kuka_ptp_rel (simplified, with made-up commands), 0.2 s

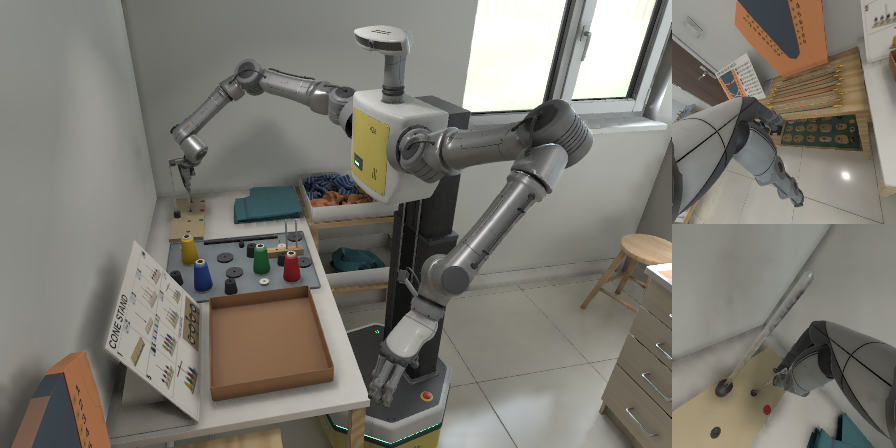R joints 83 74 -122 72 -112 57 -66, 589 -649 137, 1 -9 -100, 13 -99 9, 0, tips 17 40 135, 18 62 137, 7 49 68, -11 45 60. L joints 35 121 -77 111 -113 15 -124, 378 618 213, 0 0 -100, -92 -40 0, 104, tips 9 10 133, 25 -112 135, 6 -113 135, -11 -113 131. Torso joints 771. Base. Camera 784 1188 948, -37 -79 -49, -91 42 2

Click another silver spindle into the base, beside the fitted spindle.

R: PTP_REL {A1 2.89, A2 2.48, A3 0.19, A4 2.61, A5 -0.05, A6 2.25, A7 -1.37}
R: GRIP(0.4)
R: SET_thumb({thumb_x -0.2, thumb_y -1.3, thumb_z 0.1})
R: SET_index({index_x 0.0, index_y 1.3, index_z -0.6})
L: PTP_REL {A1 -0.04, A2 0.07, A3 -0.08, A4 0.01, A5 -0.02, A6 -0.17, A7 0.02}
